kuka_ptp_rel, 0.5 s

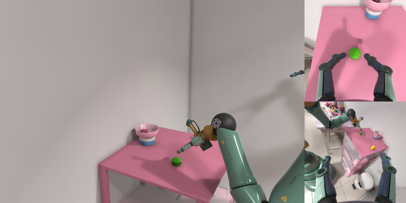R joints 63 35 -24 103 117 -89 35, 374 -62 249, -15 90 -42, 90 29 31, 83, tips 0 -50 96, 0 49 97. L joints 0 33 29 131 15 -92 118, 347 411 65, 60 46 -66, 60 -80 0, 30, tips 0 21 96, 0 -20 97. Torso joints 359. Camera -321 679 436, 93 -24 -28, -25 -97 -2

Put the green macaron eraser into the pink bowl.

L: PTP_REL {A1 -1.09, A2 -0.92, A3 0.11, A4 0.06, A5 -0.57, A6 1.18, A7 -0.19}
